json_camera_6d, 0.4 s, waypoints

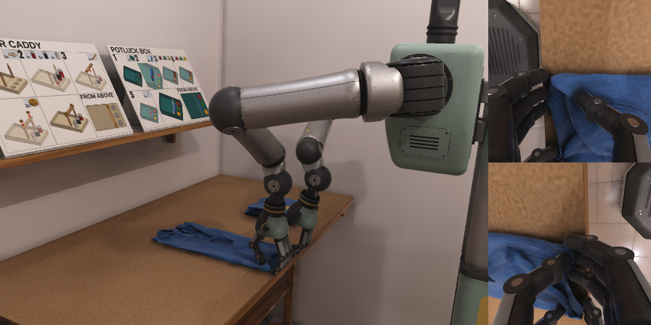R 134 254 1329, -32 90 29, 82 42 -39, 0, tips 0 -6 142, 23 3 144, 0 12 147, -23 4 144. L 64 277 1236, -11 96 26, -87 -22 44, 31, tips 0 15 142, 23 -33 148, 0 -33 148, -23 -33 148. Base. Camera 1363, 4 -97 -22
{"right": {"position": [0.134, 0.254, 1.329], "rotation": [0.471, -0.115, 0.875, 0.822, 0.417, -0.388], "gripper": 0.000, "thumb": [0.000, -0.006, 0.142], "index": [0.023, 0.003, 0.144], "middle": [0.000, 0.012, 0.147], "ring": [-0.023, 0.004, 0.144]}, "left": {"position": [0.064, 0.277, 1.236], "rotation": [-0.474, 0.181, -0.862, -0.874, -0.216, 0.435], "gripper": 0.031, "thumb": [0.000, 0.015, 0.142], "index": [0.023, -0.033, 0.148], "middle": [0.000, -0.033, 0.148], "ring": [-0.023, -0.033, 0.148]}, "base": [0.000, 0.000, 0.000]}

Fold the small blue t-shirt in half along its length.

{"right": {"position": [0.133, 0.254, 1.330], "rotation": [0.471, -0.115, 0.874, 0.822, 0.416, -0.388], "gripper": 0.000, "thumb": [0.000, 0.000, 0.139], "index": [0.023, 0.003, 0.144], "middle": [0.000, 0.004, 0.144], "ring": [-0.023, 0.003, 0.144]}, "left": {"position": [0.048, 0.275, 1.244], "rotation": [-0.473, 0.186, -0.861, -0.869, -0.260, 0.422], "gripper": 0.018, "thumb": [0.000, 0.015, 0.141], "index": [0.023, -0.018, 0.145], "middle": [0.000, -0.018, 0.144], "ring": [-0.023, -0.019, 0.145]}, "base": [0.000, 0.000, 0.000]}
